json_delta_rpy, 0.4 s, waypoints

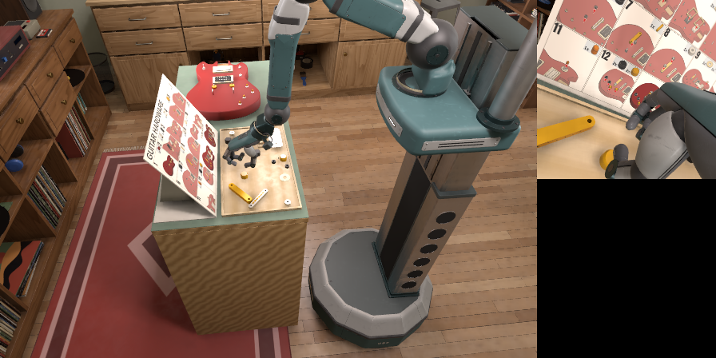R 553 -37 921, 4 12 -99, 96 -28 0, 13, tips 17 27 107, 17 67 108, 6 43 74. Base. Camera 498 804 1728, -3 -69 -72, -100 6 -2

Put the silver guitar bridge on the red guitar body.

{"arm": {"position": {"x": -40.6, "y": 81.9, "z": -19.4}, "rotation": {"roll": 20.9, "pitch": -6.0, "yaw": -16.4}, "thumb": {"thumb_x": 0.0, "thumb_y": -0.2, "thumb_z": 0.1}, "index": {"index_x": 0.0, "index_y": 0.1, "index_z": 0.1}, "middle": {"middle_x": 0.0, "middle_y": 0.0, "middle_z": 0.1}}}
